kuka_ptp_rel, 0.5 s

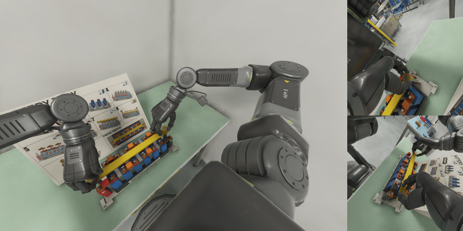R joints 119 80 -117 128 119 -59 -49, 309 -233 127, 0 0 -100, 5 100 0, 22, tips 27 38 119, 25 75 125, 6 75 125, -10 40 64, -21 39 58. L joints 100 15 -98 98 126 -104 -124, 319 55 122, -1 0 -100, 88 -48 0, 20, tips 17 -32 123, 24 -68 126, 4 -66 125, -10 -43 56, -22 -42 50. Torso joints 262. Base. Head -42 45. Camera 80 -53 531, 48 -47 -74, -67 -74 4

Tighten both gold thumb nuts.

R: PTP_REL {A1 -0.98, A2 -5.65, A3 -0.02, A4 -5.32, A5 7.22, A6 -7.22, A7 -16.59}
R: GRIP(43.4)
R: SET_thumb({thumb_x 0.4, thumb_y 8.1, thumb_z 0.6})
R: SET_index({index_x -0.6, index_y -1.4, index_z -0.7})
R: SET_middle({middle_x -0.2, middle_y -1.1, middle_z -0.3})
R: SET_ring({ring_x -0.4, ring_y 0.1, ring_z 1.0})
R: SET_little({little_x -0.2, little_y -1.1, little_z 0.8})
L: PTP_REL {A1 0.08, A2 0.24, A3 0.06, A4 0.35, A5 0.03, A6 0.07, A7 0.10}
L: GRIP(0.0)
L: SET_thumb({thumb_x -0.8, thumb_y 1.7, thumb_z 1.7})
L: SET_middle({middle_x 1.2, middle_y 0.5, middle_z 0.0})
